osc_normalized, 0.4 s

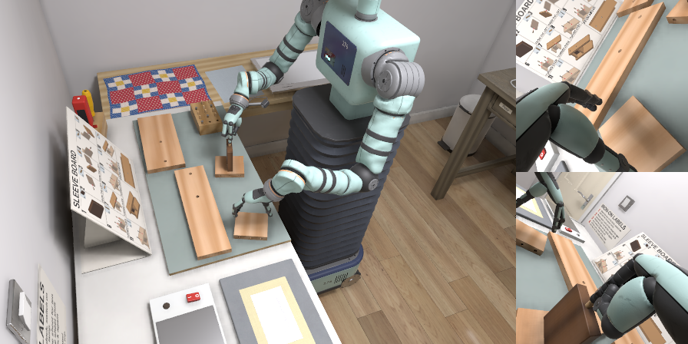R 425 9 998, 21 29 -93, 74 58 35, 0, tips 18 37 68, 14 43 105, 5 36 63. L 445 282 944, 1 0 -100, -92 40 -1, 81, tips 13 11 103, 18 -89 104, 4 -89 106. Base. Camera 746 980 1867, -29 -65 -70, -93 36 5

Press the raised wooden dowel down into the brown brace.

[0.000, 0.000, 0.000, 0.000, 0.000, 0.000, 1.00, 0.000, 0.000, 0.000, 0.000, 0.000, 0.000, 0.000, 0.000, 0.000, 0.000, 0.000, 0.000, 0.000, 0.000, 0.000, -1.00, 0.000, 0.000, 0.000, 0.000, 0.000, 0.000, 0.000, 0.000, 0.000, 0.000, 0.000, 0.000]
